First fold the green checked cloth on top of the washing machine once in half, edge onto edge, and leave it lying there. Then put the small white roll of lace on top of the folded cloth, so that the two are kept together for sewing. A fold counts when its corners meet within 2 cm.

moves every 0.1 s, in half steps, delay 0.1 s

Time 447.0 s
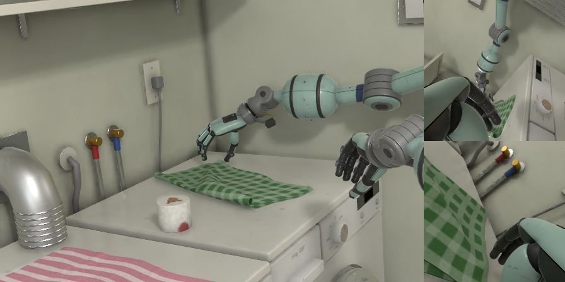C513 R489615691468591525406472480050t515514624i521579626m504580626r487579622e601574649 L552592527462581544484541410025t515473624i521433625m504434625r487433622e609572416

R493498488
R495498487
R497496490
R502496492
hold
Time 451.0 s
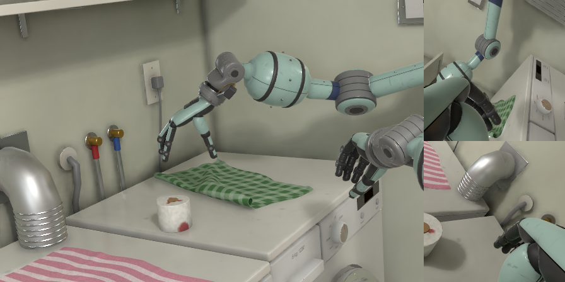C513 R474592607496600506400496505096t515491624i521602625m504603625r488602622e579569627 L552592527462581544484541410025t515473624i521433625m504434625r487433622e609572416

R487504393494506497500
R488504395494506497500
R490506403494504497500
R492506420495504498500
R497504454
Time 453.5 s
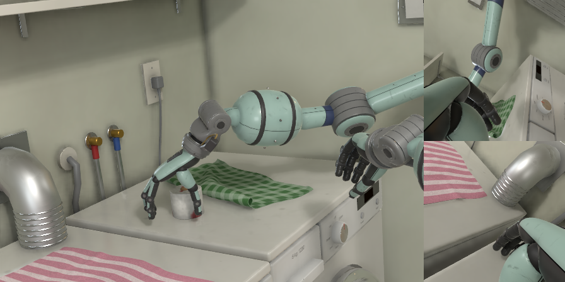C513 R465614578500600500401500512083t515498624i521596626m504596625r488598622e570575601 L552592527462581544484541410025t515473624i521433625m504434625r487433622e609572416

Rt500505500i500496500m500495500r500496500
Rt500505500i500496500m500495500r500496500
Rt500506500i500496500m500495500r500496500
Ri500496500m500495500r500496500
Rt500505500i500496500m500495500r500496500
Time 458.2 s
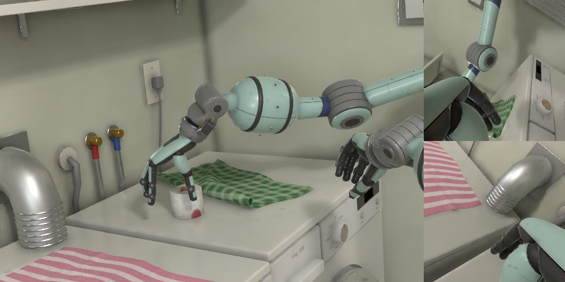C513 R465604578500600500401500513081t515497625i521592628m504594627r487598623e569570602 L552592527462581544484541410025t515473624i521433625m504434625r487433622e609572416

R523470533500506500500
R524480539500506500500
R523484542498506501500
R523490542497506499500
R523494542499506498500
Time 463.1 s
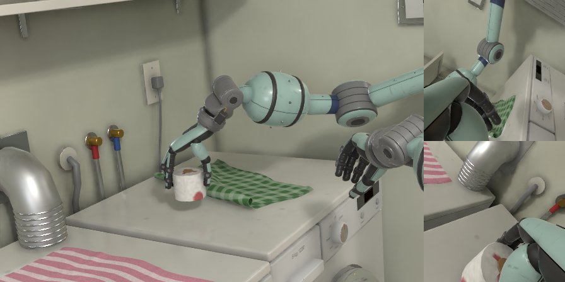C513 R475603600500600501403500525069t516509625i521596627m504589625r488589621e577574621 L552592527462581544484541410025t515473624i521433625m504434625r487433622e609572416

R557486574500534500500
R557492576500536500500
R557500574499536498500
R558504573499538498500
R557514571499536498500
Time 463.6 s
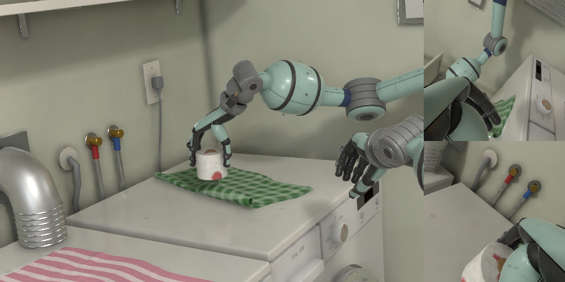C513 R489599619499600500415499552069t516509625i521596627m504589625r488589621e587575635 L552592527462581544484541410025t515473624i521433625m504434625r487433622e609572416

R555522570500534500500
R549536564500524500500e526506522
R542546552500514500500
R530550534499506498500
R519544517
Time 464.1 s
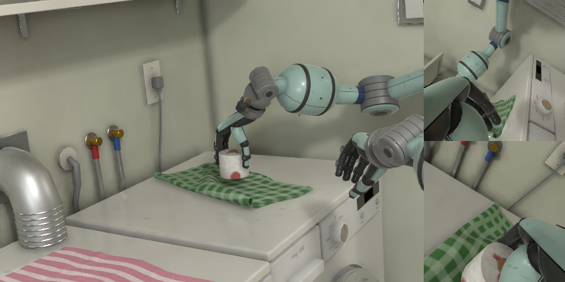C513 R501607636499600500430499572069t516509625i521596627m504589625r488589621e598576645 L552592527462581544484541410025t515473624i521433625m504434625r487433622e609572416

R509526509
hold
hold
hold
hold
hold
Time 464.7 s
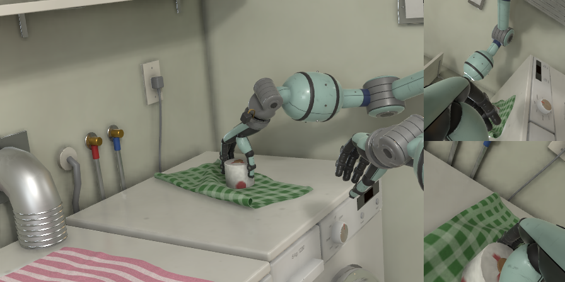C513 R503613638500600500431500572069t516509625i521596627m504589625r488589621e601578647 L552592527462581544484541410025t515473624i521433625m504434625r487433622e609572416

R504500500
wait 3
Rt499511499i500498500m500493499
Rt500503500i500499500m500498500
Rt500499500i500501500m500501500
Ri500502500r500501500
Rt500499500i500502500m500501500r500502500
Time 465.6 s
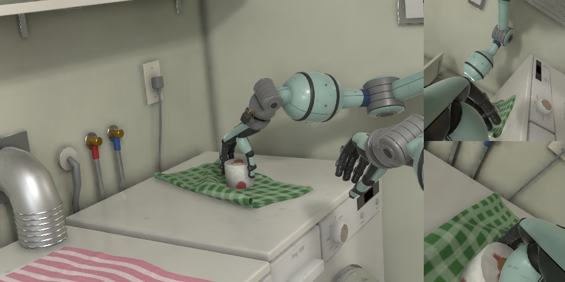C513 R503613638500600500431500572071t516507625i521597627m504590625r488589621e601578647 L552592527462581544484541410025t515473624i521433625m504434625r487433622e609572416

Rt500499500m500501500
Rt500497500i500501500m500504500r500505500
Rt500489500i500504499m500509500r500510500
Rt500486500i500507498m500509500
R503500501t500490500i500506498r500506500
hold
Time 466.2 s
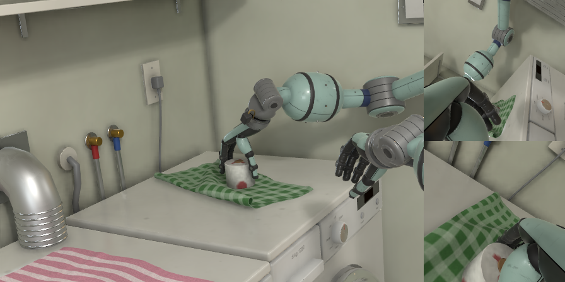C513 R503613638500600500431500572094t516493624i521604625m504600626r488600622e601578647 L552592527462581544484541410025t515473624i521433625m504434625r487433622e609572416

hold
R505490502t500499500m500502500r500502500
R505464502
R503434501501502502500m500501500
R499412498
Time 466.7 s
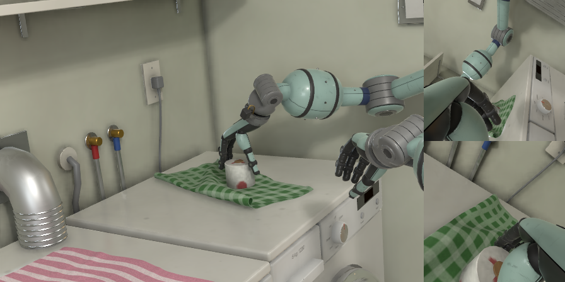C513 R503609638500600500431500572096t515491624i521603625m504602626r487602622e601577647 L552592527462581544484541410025t515473624i521433625m504434625r487433622e609572416

R492404490505500504500
R482406476509500509500
R471418464514500513500
R465434457516500516500i500501500
R471452464515500515500
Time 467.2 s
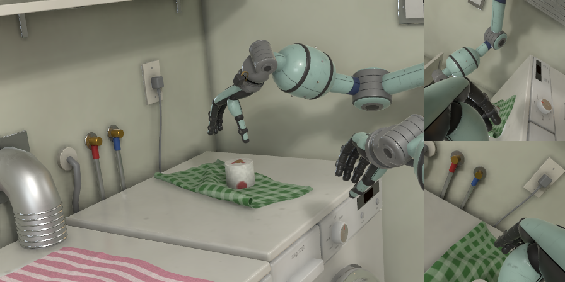C513 R498586633493599508432490572096t516491624i521603625m504602626r487602622e593572643 L552592527462581544484541410025t515473624i521433625m504434625r487433622e609572416

R486476478i500499500
R497492495
Ri500498501
hold
hold
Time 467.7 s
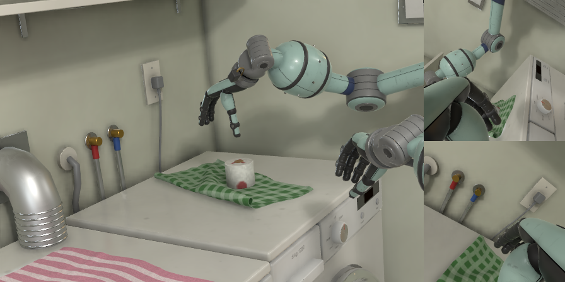C513 R494582629488598513432483571096t516492624i521603625m504602626r487602622e588571638 L552592527462581544484541410025t515473624i521433625m504434625r487433622e609572416

hold
hold
hold
hold
hold
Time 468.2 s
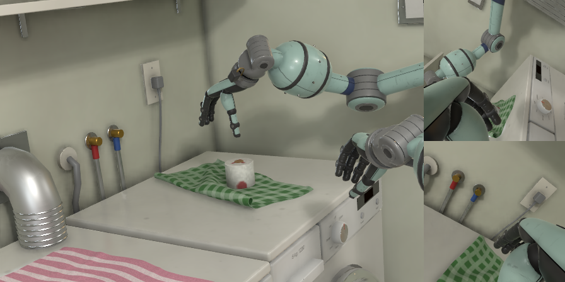C513 R494582629488598513432483571095t516492624i521602626m504602626r487602622e588571639 L552592527462581544484541410025t515473624i521434625m504434625r487433622e609572416

hold
hold
hold
hold
hold
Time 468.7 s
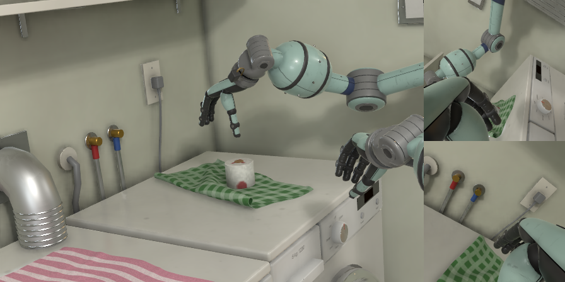C513 R494582629488598513432483571095t516492624i521602626m504602626r487602622e588571639 L552592527462581544484541410025t515473624i521433625m504434625r487433622e609572416

done
